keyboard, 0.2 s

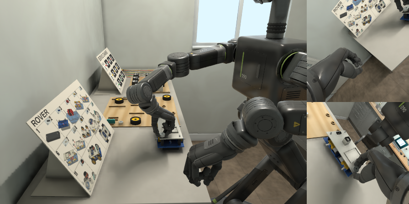R 36 465 813, 1 100 0, 87 -1 49, 20, tips 15 27 124, 24 63 125, 6 62 126, -10 40 66, -21 39 60. L 123 399 461, 0 100 0, 97 0 -23, 5, tips 15 -37 124, 24 -56 125, 6 -57 125, -10 -40 66, -22 -39 60. Base. Camera 551, 0 38 93, 100 0 0

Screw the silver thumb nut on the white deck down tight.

R> d1 f1 w1 e16 x18 thumb 0 9 -2 index -1 -5 -1 middle 0 -3 -1 ring 0 0 -3 little 0 0 -3
